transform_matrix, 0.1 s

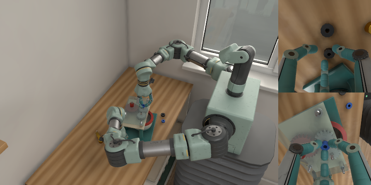R 473 -88 1042, 0 0 -100, -76 65 0, 17, tips 0 -15 147, 14 9 146, -15 8 146. L 518 136 906, 0 0 -100, 100 1 0, 37, tips 0 28 147, 22 -13 146, -23 -13 146. Base. Camera 34 899 2039, 33 -69 -64, -90 -43 0
right matrix: -0.645 -0.764 -0.002 0.473 -0.764 0.645 0.001 -0.088 0.000 0.002 -1.000 1.042; gripper: 0.017; thumb: 0.000 -0.015 0.147; index: 0.014 0.009 0.146; middle: -0.015 0.008 0.146
left matrix: -0.010 1.000 0.000 0.518 1.000 0.010 0.002 0.136 0.002 0.000 -1.000 0.906; gripper: 0.037; thumb: 0.000 0.028 0.147; index: 0.022 -0.013 0.146; middle: -0.023 -0.013 0.146
base: 0.000 0.000 0.000

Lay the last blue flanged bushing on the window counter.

right matrix: -0.645 -0.764 -0.002 0.472 -0.764 0.645 0.002 -0.096 0.000 0.002 -1.000 1.093; gripper: 0.002; thumb: 0.000 -0.008 0.144; index: 0.007 0.004 0.142; middle: -0.007 0.004 0.143
left matrix: -0.027 1.000 -0.001 0.518 1.000 0.027 0.002 0.135 0.002 -0.001 -1.000 0.965; thumb: 0.000 0.027 0.147; index: 0.023 -0.013 0.146; middle: -0.024 -0.013 0.147
